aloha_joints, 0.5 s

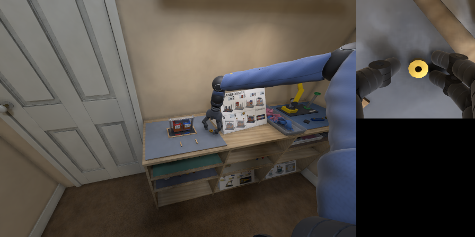R joints 116 50 -130 104 -67 11 -84, 747 -406 34, 0 0 -100, -71 -70 0, 40, tips 0 -32 177, 15 30 178, -15 31 178. Torso joints 598. Camera 141 -25 630, 79 -17 -59, -21 -98 0
[2.025, 0.874, -2.271, 1.813, -1.174, 0.188, -1.468, 0.26, 0.000, -0.032, 0.177, 0.015, 0.030, 0.178, -0.015, 0.031, 0.178, 0.598]

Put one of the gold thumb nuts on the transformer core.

[2.023, 0.871, -2.271, 1.811, -1.174, 0.191, -1.468, 0.03, 0.000, -0.021, 0.177, 0.015, 0.015, 0.178, -0.015, 0.016, 0.178, 0.598]
